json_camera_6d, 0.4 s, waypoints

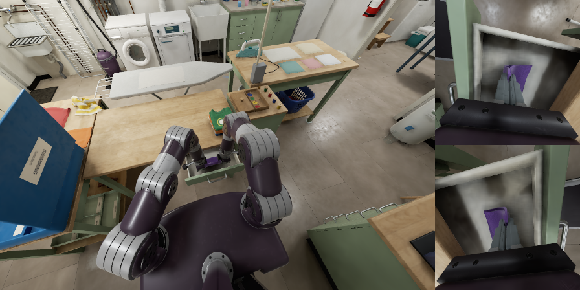R 40 106 998, -5 41 91, 28 88 -38, 5. L -116 145 972, -5 41 91, -28 -88 38, 5. Base. Camera 1638, 0 -55 -83
{"right": {"position": [0.040, 0.106, 0.998], "rotation": [0.959, -0.237, 0.159, 0.281, 0.882, -0.378], "gripper": 0.005}, "left": {"position": [-0.116, 0.145, 0.972], "rotation": [-0.958, 0.240, -0.160, -0.284, -0.881, 0.379], "gripper": 0.005}, "base": [0.000, 0.000, 0.000]}

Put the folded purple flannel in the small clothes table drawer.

{"right": {"position": [0.044, 0.122, 1.005], "rotation": [0.958, -0.239, 0.156, 0.283, 0.864, -0.417], "gripper": 0.004}, "left": {"position": [-0.113, 0.162, 0.978], "rotation": [-0.957, 0.243, -0.160, -0.288, -0.862, 0.417], "gripper": 0.004}, "base": [0.000, 0.000, 0.000]}
